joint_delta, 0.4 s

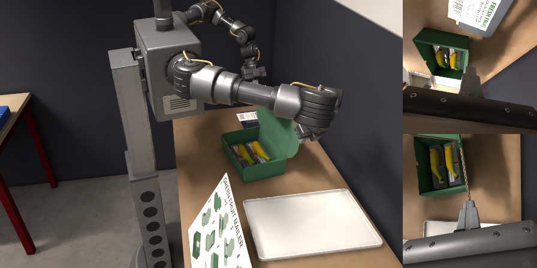R joints 87 46 -108 100 -47 14 51, 510 -223 1012, -3 50 -87, 100 6 0, 0. L joints 92 46 -117 101 -40 15 55, 508 223 1012, -2 -50 -87, 100 -4 0, 0. Torso joints 883. Base. Camera -151 -1258 1835, 20 81 -55, 96 -27 -5

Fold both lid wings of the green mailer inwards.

R496504506538500477519501 L497505507542499469523500 B500500500
